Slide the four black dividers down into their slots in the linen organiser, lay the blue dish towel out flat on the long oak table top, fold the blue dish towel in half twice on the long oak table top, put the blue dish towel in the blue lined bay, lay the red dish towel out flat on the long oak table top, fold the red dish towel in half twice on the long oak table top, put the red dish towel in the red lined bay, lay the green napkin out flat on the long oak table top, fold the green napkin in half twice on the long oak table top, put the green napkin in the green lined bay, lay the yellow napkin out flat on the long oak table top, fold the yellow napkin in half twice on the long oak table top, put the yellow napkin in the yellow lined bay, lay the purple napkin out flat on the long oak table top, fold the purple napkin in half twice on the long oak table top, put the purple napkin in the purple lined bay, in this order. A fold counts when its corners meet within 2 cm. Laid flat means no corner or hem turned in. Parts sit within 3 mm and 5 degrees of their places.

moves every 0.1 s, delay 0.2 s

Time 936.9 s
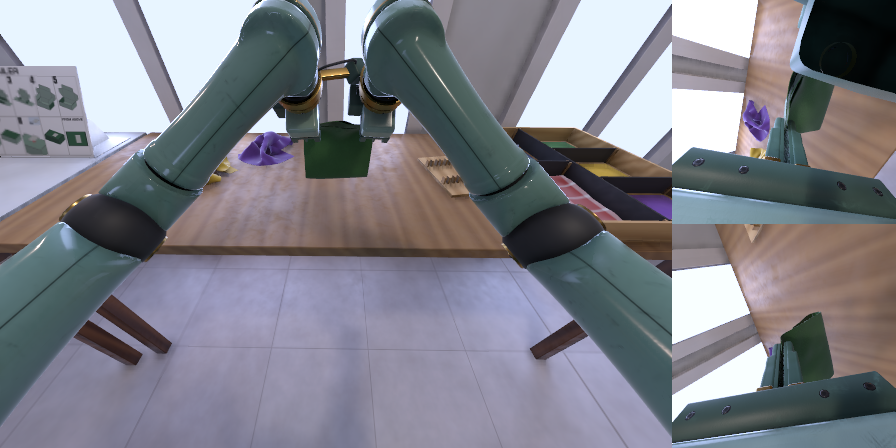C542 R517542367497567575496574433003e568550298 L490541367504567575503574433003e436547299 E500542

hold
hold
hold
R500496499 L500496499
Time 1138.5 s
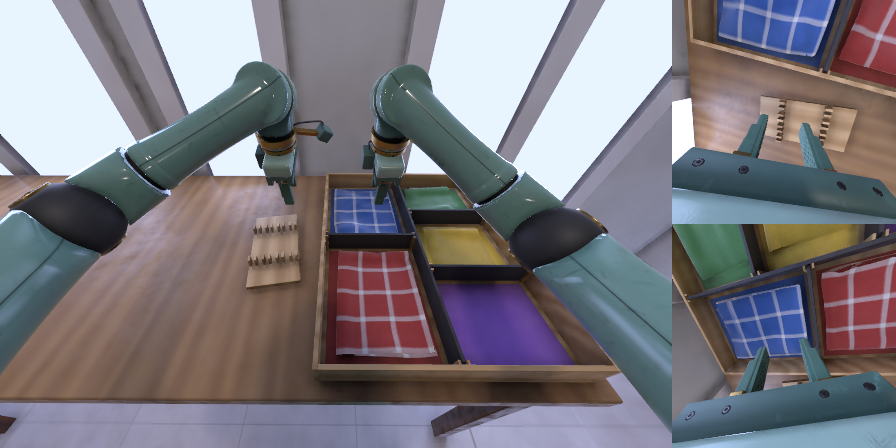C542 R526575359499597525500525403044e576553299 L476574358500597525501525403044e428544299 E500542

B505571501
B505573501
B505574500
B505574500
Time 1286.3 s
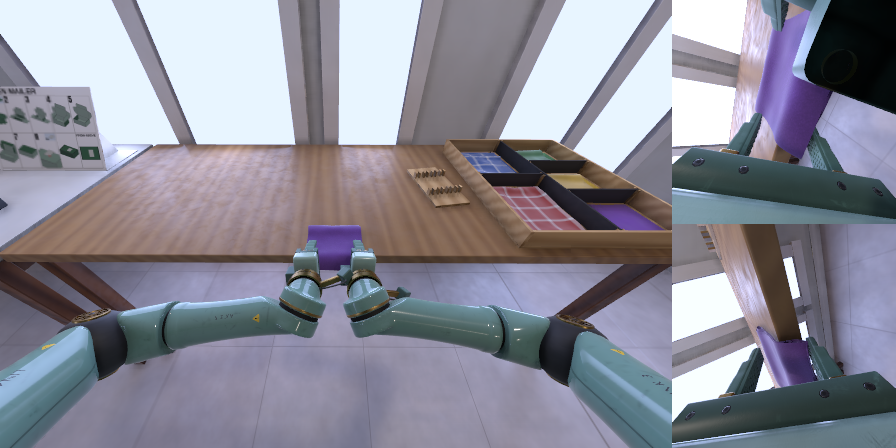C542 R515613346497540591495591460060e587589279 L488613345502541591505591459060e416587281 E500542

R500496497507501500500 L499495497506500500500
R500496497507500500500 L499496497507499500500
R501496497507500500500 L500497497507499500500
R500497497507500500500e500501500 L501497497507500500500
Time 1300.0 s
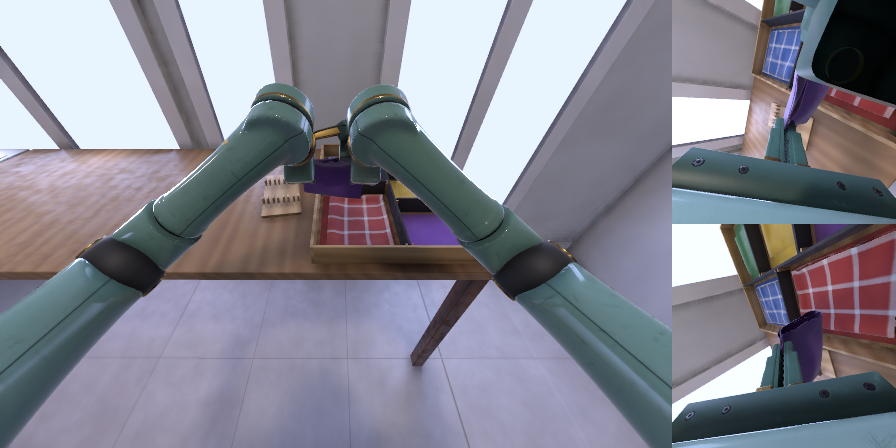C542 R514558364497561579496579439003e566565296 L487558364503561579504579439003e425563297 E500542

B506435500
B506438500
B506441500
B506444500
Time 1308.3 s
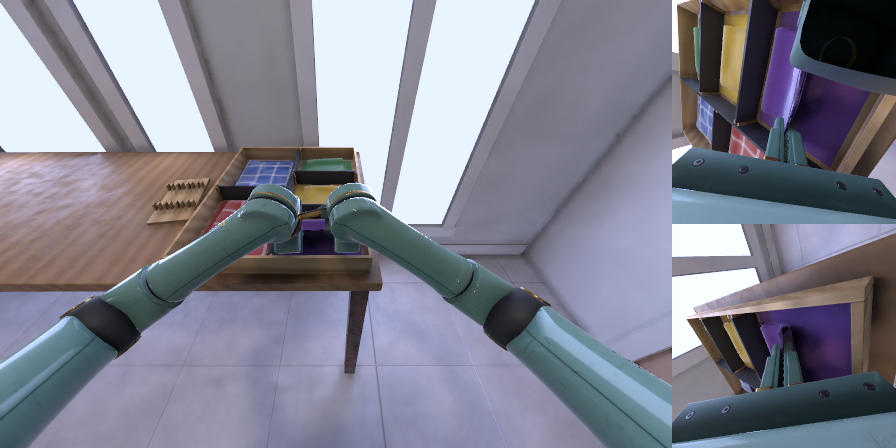C542 R506598351495578562497562422003e569583288 L479598350504578562504562422003e418582285 E500542

R500502498499500500500 L500501498
hold
hold
R501499499
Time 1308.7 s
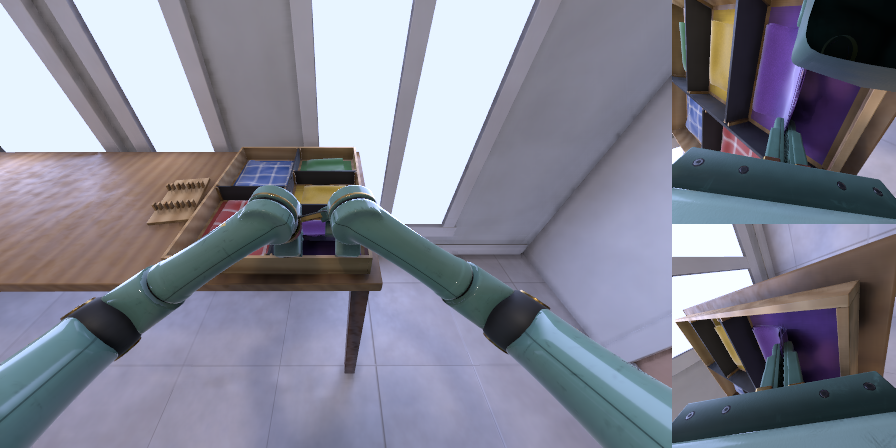C542 R507601349495580559497559420003e569584288 L479600349504581559504559419003e418583284 E500542

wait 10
R500500499499500500500 L499500499499500500500
R500501497498500500500 L500501498498500500500
R500503496497500500500 L500503496497500500500
R500504495496500500500 L500504495496500500500
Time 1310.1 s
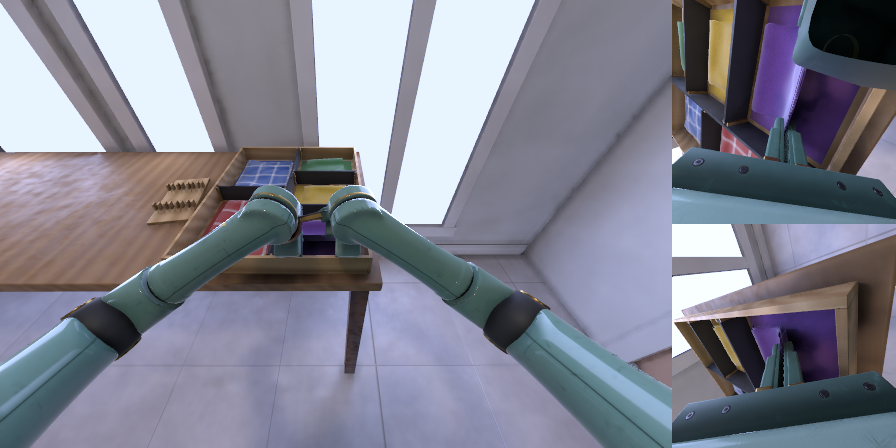C542 R507601349495581559497559419003e569584288 L479600348504581558504558419003e418583284 E500542

R500505495495500500500 L500505495495500500500
R500505495495500500500 L500505495495500500500
R500505495495500500500 L500505494495501500500
R500505495495500500500 L500506493495501500500
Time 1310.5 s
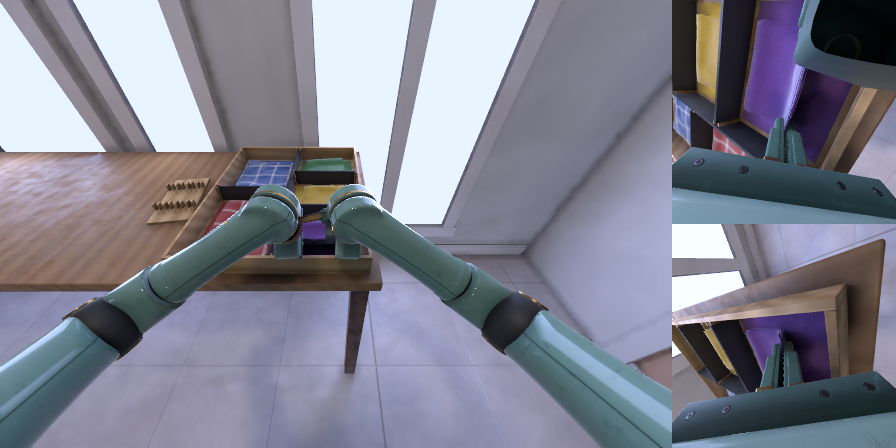C542 R507603347495584553497553416003e569584287 L479602347504585553504553415003e418583285 E500542

R500505495495500500500 L500506494496500500500
R501504495496500500500 L500505495496500500500
R500504496497499500500 L500504496496500500500
R500503498497500500500
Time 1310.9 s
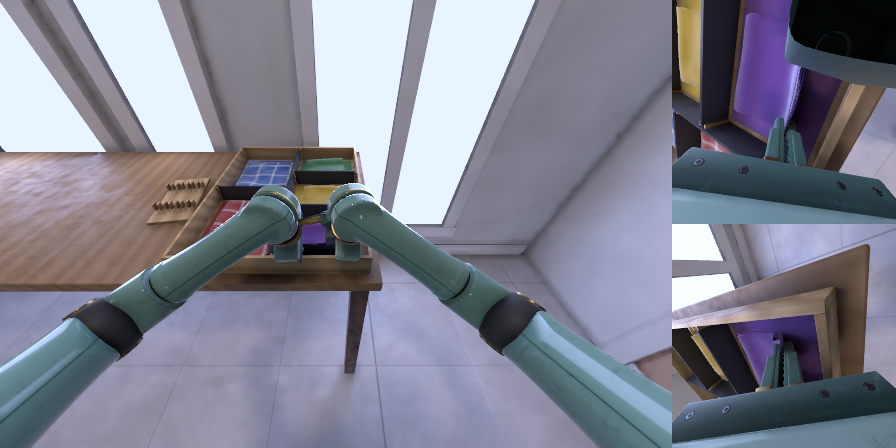C542 R507605345495588548497547412003e568585287 L479605344504588548503548412003e418583284 E500542

R500501499498500500500 L500500499499500500500
R500500499
hold
hold
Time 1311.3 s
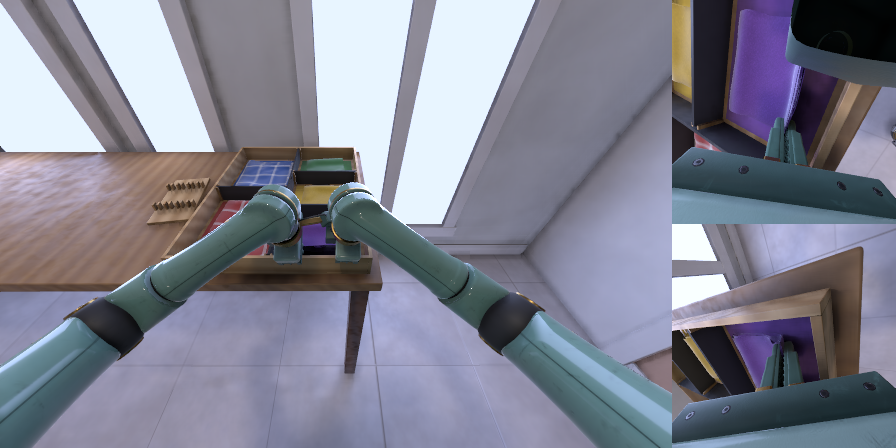C542 R507606344495589545498545411003e568585287 L479606344504589545503545411003e419583285 E500542

R501500500500500500514 L500500499500500500515
R501500499500500500513 L500500499500500500513
R500500499
hold
hold
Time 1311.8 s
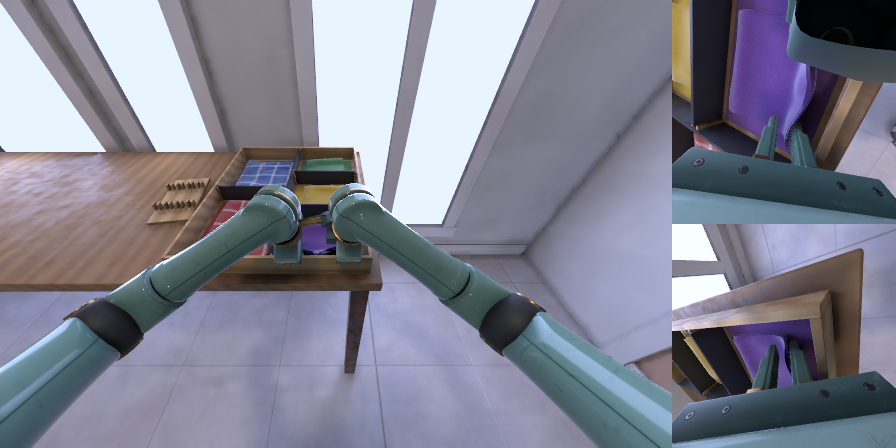C542 R507606344495589545498545411016e568585287 L479606343504589545503545411018e418583285 E500542

hold
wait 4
R500498499 L500498499
R500496498 L500497498
R500494496 L500494496
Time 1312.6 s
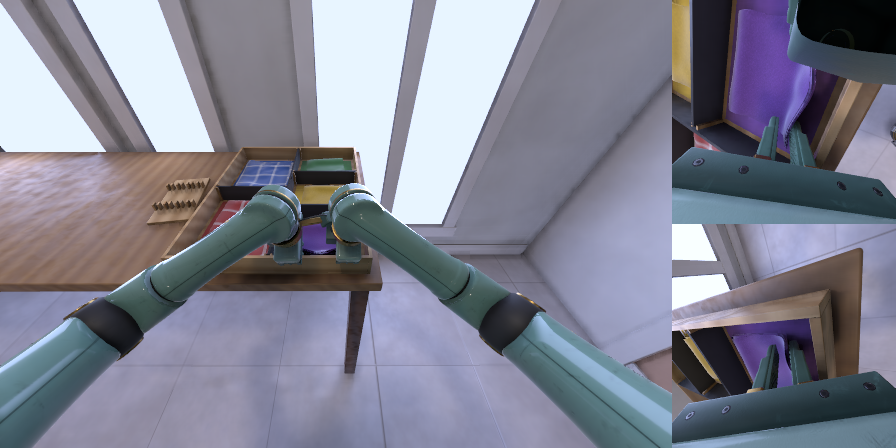C542 R507606344495589545498545411016e568585287 L479606343504589545503545411016e419583285 E500542

R500492495 L500492495
R500491495 L500491495
R500491495 L500490495
R500491495 L500490495
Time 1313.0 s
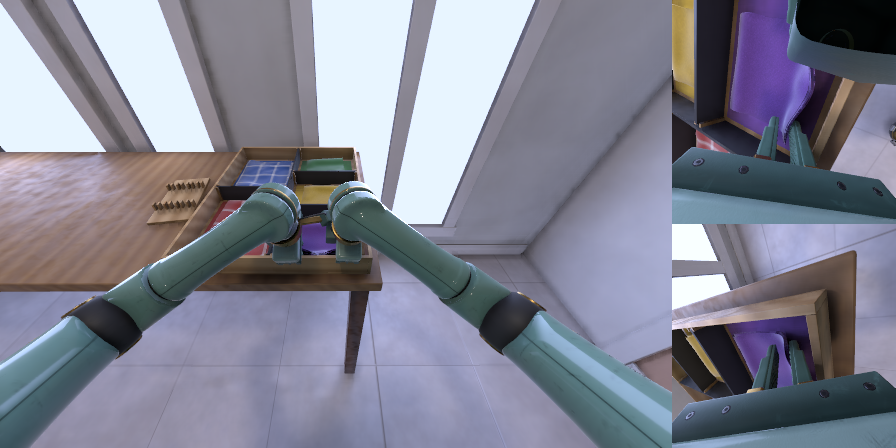C542 R507604343495589545498545411016e568584287 L479604342504589545503545411016e418582285 E500542

R501490495 L500491496
R501490495 L500490497
R500489496 L500490497
R500489497 L500490497499500500500
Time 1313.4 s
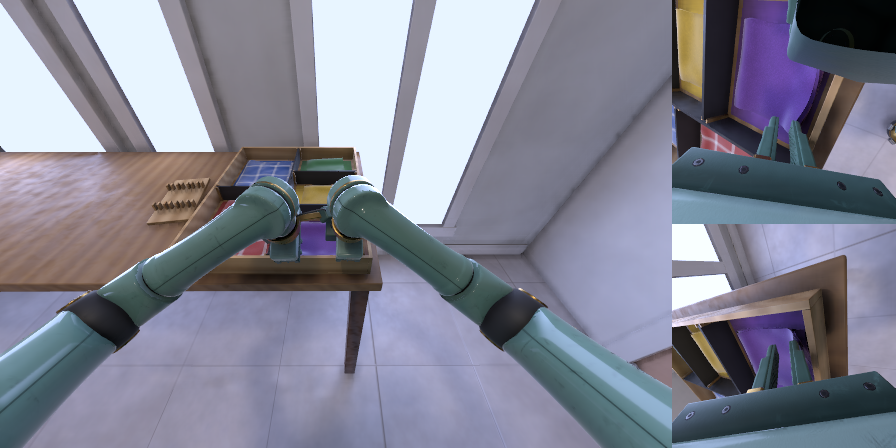C542 R507600341495589545498545411016e568583288 L479600340505589545503545411016e417580286 E500542

R500489498499500500500 L500489497
R500490499 L500489499
R499490500499500500500 L500490500
R500491501 L500489501499500500500
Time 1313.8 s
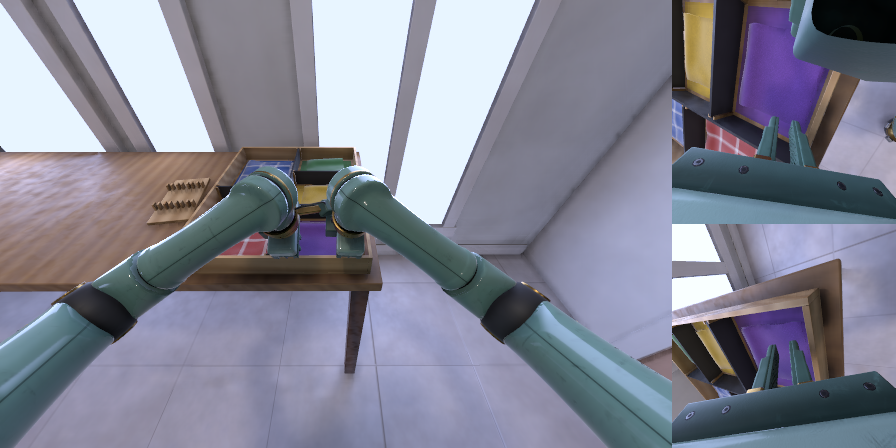C542 R507596340495589545498545411016e568580290 L479595339504589544503544410016e417577288 E500542

R500490502499500500500 L500490502498500500500
R500490503 L501490503
R499490503499500500500e500487506 L500491503499500500500
R500490503498500500500e502484507 L500491503499500500500
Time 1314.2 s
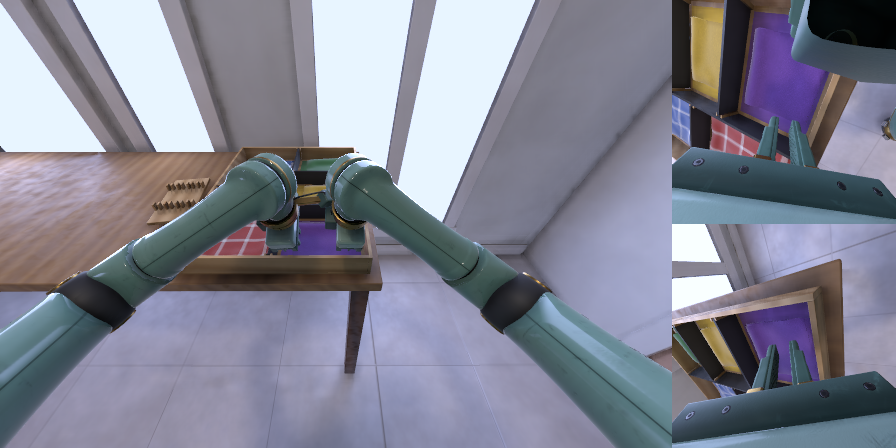C542 R507592340495590543498543410016e568577292 L479591340504590543503543410016e417573290 E500542

R501491502e503486506 L500491502
R500493502e502491504 L500493502499500500500
R500495501 L500495501
hold
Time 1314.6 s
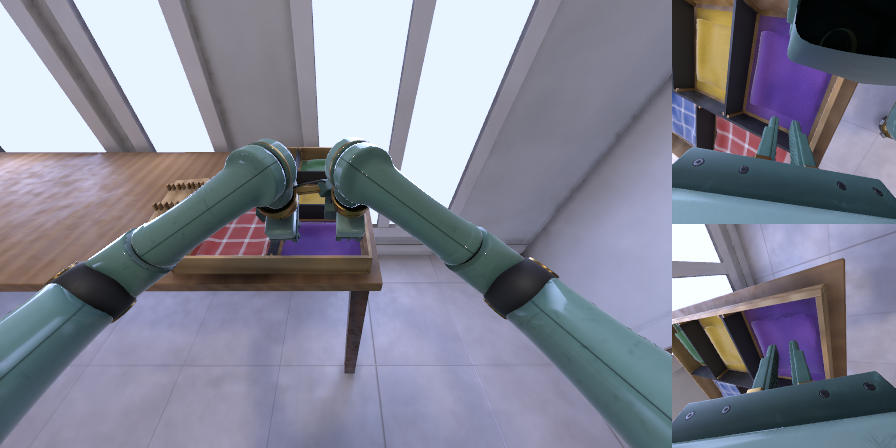C542 R507588342495591541498541409016e569572295 L479588341504591542503542409016e418570292 E500542

R500499500
L500500500
hold
R500499499500500500540 L500499500500500500540
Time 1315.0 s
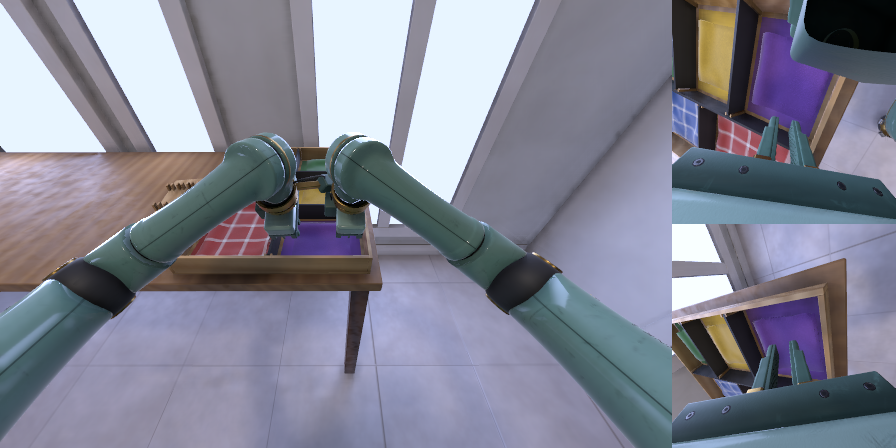C542 R507587342495591541498541409016e569570295 L479587342504591541503541409016e418569292 E500542

R502495499501500500540 L499495500501500500540
R504490500503500500540 L497490500503500500540
R507482501505500500540 L494483500506500500540
R511476502507501500540 L491477501508500500540
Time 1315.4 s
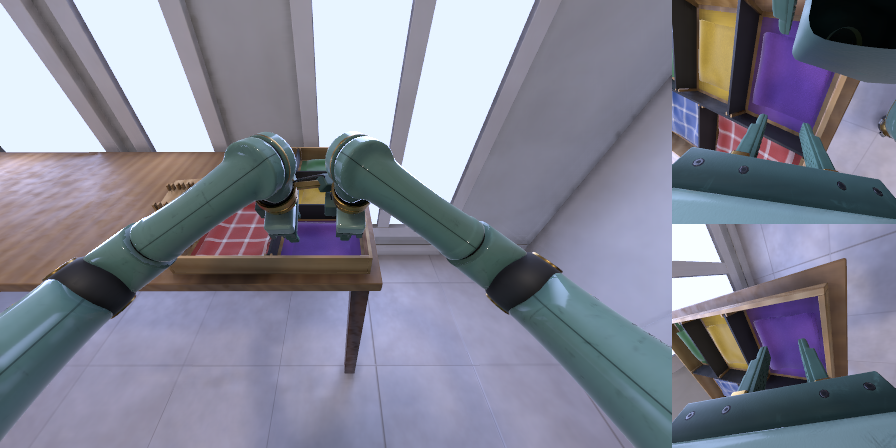C542 R507586342495591542498542409055e569570295 L479586342504591541503541409056e418568292 E500542

R514475502508501500516 L487475501508500500500
R516477502508500500500e521484502 L483477501507499501500e487494497
R518482502506500500500 L478482502506499501500
R520485502505501500500 L475486503505500500500
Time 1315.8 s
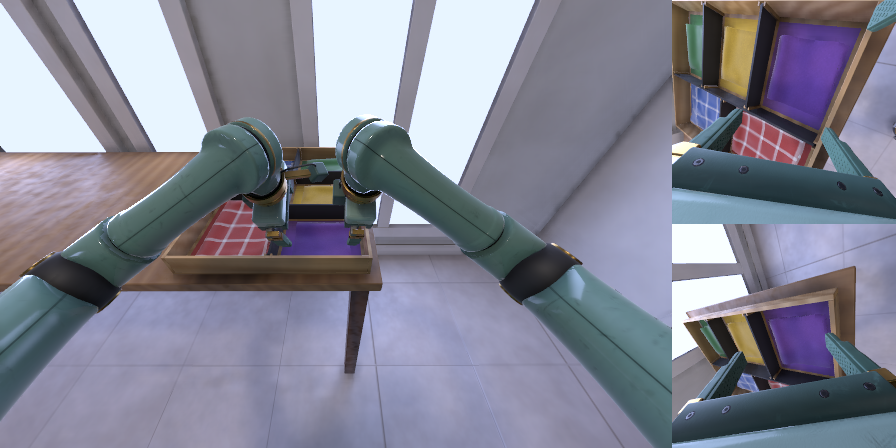C542 R511577343495586551497550414110e574566296 L475577343505586551503551414110e413565292 E500542

R520488503504500500500 L473489503505500500500
R521490503504500499500 L472489502504500500500
R523491503504501500500 L472490502504500500500
R522490503504501500500 L472490502504499500500
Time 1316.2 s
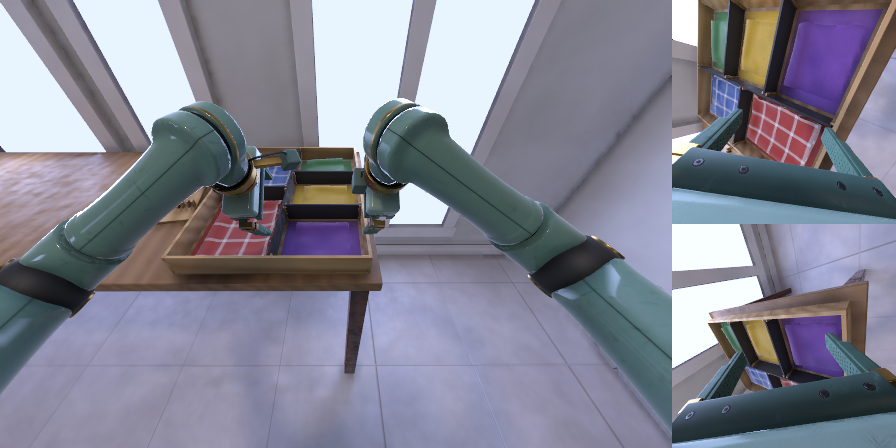C542 R520571344495582558497557418110e583562296 L465571344504581558504558418110e406565289 E500542

R521490502504500500500 L472490502504499500500e484504488
R521490502504500500500 L472489501504500500500e485505487
R522490503504500500500 L471490501504500501500
R522490503505500499500e513505492 L470490502505499501500
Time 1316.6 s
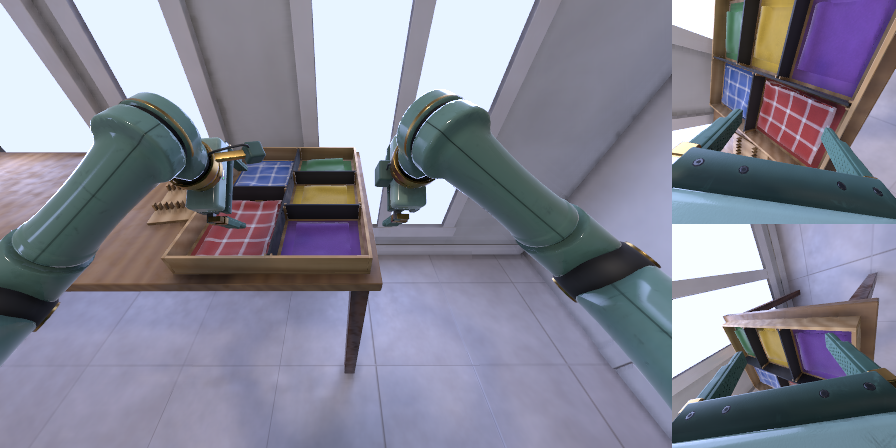C542 R529566346495578563497563422110e590562293 L452566345504578563504562422110e398565283 E500542

R521491502505501499500e512505492 L471491502504499500500
R519492502504501500500e512503493 L474491502504500500500
R514493501e510502495 L480493502503500500500
R509496500501500500500 L488495501
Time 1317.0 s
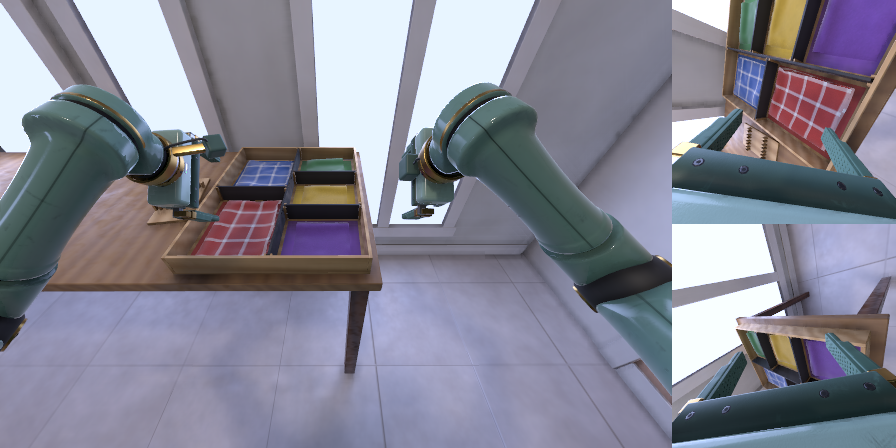C542 R539562347496573568497568427110e596564290 L440562346503574567504567426110e391567277 E500542

R505498500 L494497500501500500500
hold
hold
hold
